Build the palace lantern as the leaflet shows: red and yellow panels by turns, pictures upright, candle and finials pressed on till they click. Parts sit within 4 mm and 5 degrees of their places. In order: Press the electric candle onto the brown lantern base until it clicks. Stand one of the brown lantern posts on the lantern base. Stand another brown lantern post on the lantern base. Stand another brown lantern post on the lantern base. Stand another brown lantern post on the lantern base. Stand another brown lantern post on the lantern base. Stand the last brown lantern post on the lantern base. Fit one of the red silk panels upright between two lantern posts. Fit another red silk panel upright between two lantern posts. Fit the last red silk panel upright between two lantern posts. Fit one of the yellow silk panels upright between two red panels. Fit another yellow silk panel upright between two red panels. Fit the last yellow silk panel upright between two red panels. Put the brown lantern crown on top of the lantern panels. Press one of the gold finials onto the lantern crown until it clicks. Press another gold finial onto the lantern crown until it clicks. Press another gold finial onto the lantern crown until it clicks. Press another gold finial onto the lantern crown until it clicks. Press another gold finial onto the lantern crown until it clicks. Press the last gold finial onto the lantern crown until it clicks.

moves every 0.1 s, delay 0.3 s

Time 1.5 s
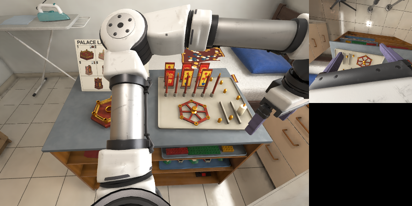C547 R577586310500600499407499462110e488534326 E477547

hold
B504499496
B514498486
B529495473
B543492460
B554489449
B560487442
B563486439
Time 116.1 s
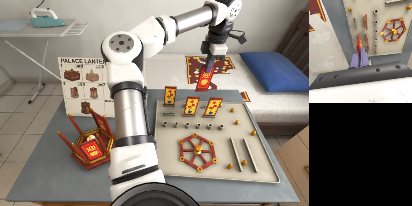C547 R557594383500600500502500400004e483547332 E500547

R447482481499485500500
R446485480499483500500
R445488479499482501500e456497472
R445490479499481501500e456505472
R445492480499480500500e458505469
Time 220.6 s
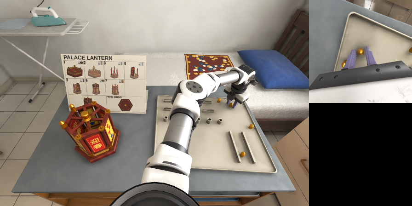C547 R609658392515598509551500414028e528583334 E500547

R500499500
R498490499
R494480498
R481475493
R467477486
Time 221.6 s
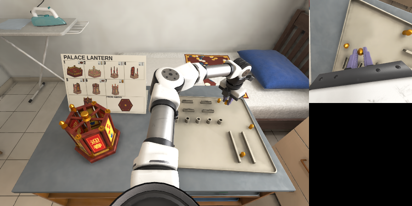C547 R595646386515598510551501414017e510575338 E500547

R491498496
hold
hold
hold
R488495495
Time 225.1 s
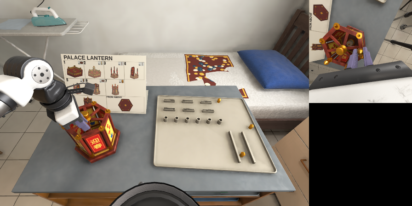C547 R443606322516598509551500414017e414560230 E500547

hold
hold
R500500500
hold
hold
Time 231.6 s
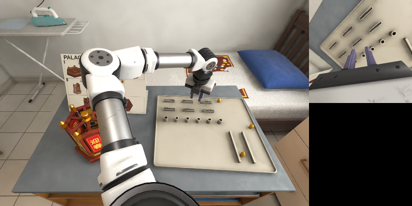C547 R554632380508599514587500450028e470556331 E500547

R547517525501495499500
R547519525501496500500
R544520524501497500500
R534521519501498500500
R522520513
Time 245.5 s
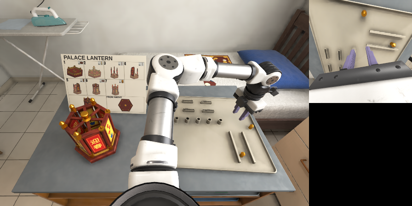C547 R599637356500600501530501404032e511564337 E500547

R521521500
R509514501
R503506501
R500501501500501499500
hold
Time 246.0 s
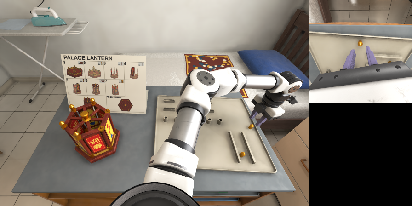C547 R620647355499600500523500403032e534573332 E500547

R500500501500500500500
hold
hold
hold
R500508500
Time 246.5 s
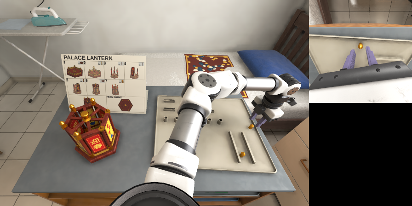C547 R621649355500600500522500402032e535574332 E500547

R500515500
R500520500
R500519500
R500516500
R500512500
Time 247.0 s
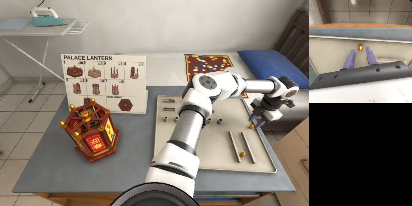C547 R621653355500600500522500403032e535576332 E500547

R500507500
hold
hold
R500500500500500500468
hold
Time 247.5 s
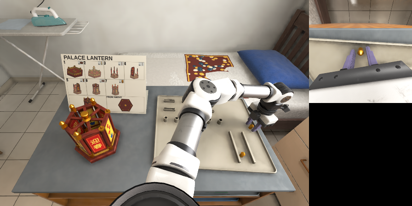C547 R621659355500600500522500403032e536580332 E500547

hold
hold
hold
hold
R500498500
R498489499
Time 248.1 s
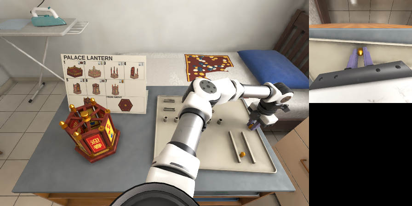C547 R621659355500600500522500403017e536580332 E500547

R494478499
R482471497
R469470496
R458475493
R453480492
R450483492
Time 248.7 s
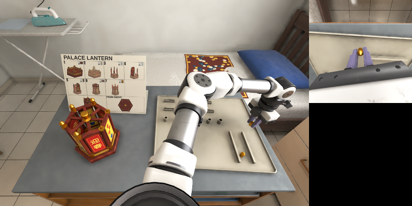C547 R616650354500600500522500403017e531575333 E500547

R451484492
R456487492
R464490493
R478494496
hold
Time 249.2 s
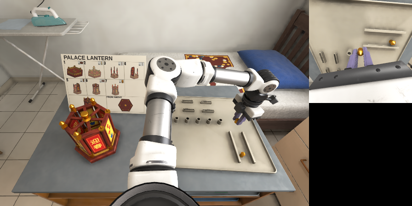C547 R593641351500600500522500403017e507565338 E500547

hold
hold
hold
R484495498
R466490495
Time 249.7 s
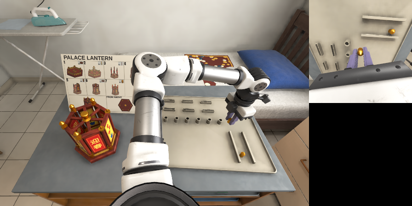C547 R585638349500600500522500403017e497562337 E500547

R451485493
R446484491e447488487
R444483490e445489483
R443483490
R443482490
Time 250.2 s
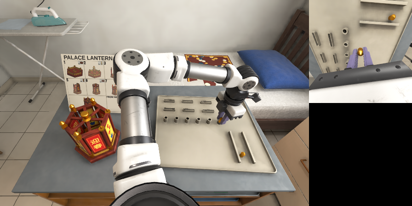C547 R571634347500600500522500403017e486559336 E500547

R443483490
R442483490
R442483490
R443483490
R443483490
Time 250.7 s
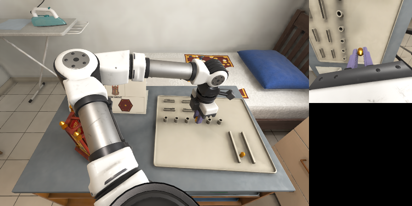C547 R543625342501600500522500403017e458553324 E500547

R443483491
R443482491
R442482490
R443483489
R443483490500500501500
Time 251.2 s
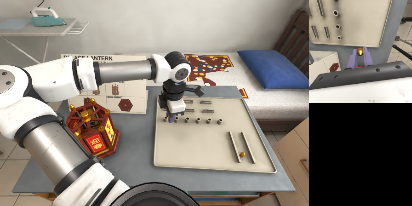C547 R514617338501600500522500403017e434550302 E500547

R443483491
R443483491
R443483490
R443485489
R444488490499500501500
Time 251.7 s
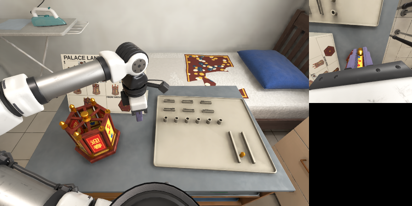C547 R485608333501600500522500402017e419550274 E500547

R451498492
R461508494
R477518496
R490522498
R498517500
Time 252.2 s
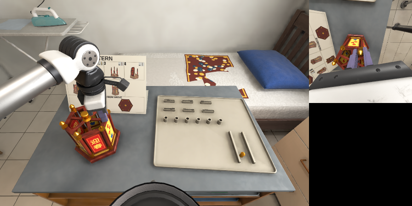C547 R458603329500600500522500402017e413554252 E500547

hold
hold
R500500500
hold
hold
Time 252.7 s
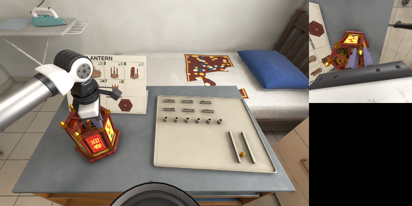C547 R454610328500600500522500402017e412559248 E500547

R500503499
R500506498
R500508498
R500510499
R500511500
R500511500
R500507500
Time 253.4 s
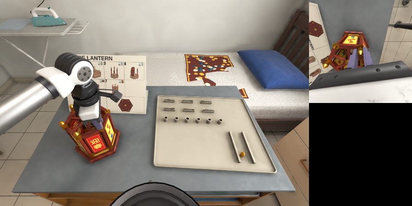C547 R454612327500600500522500402017e412560247 E500547

hold
hold
hold
hold
R500500500
R500497500
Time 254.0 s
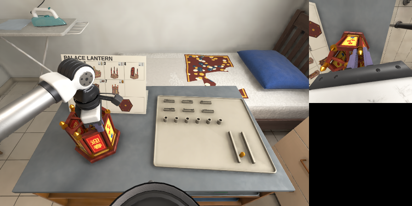C547 R454615327500600500522500402017e412562247 E500547

hold
R500497500
hold
hold
hold
hold
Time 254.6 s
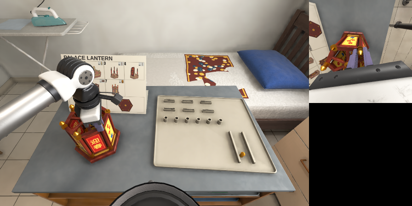C547 R454614327500600500522500402017e412561247 E500547

hold
R500502501
R500504500500500500515
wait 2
R500501500
R500498500
R500486500
R501473500
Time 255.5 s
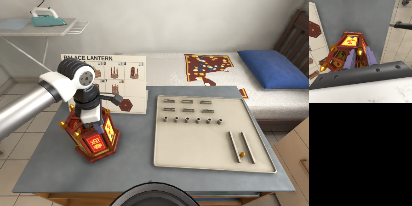C547 R454615327500600500522499402032e412562247 E500547

R505465500
R513466500
R530478499500501500500
R545492498
R555505498500502500500
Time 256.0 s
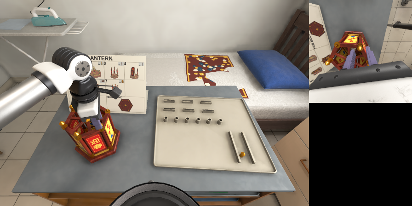C547 R455606327500600500522500402032e413557248 E500547

R558512498500503500500
R558517498500503499500
R558517498500503499500
R558517498500503499500
R558517498501504500500
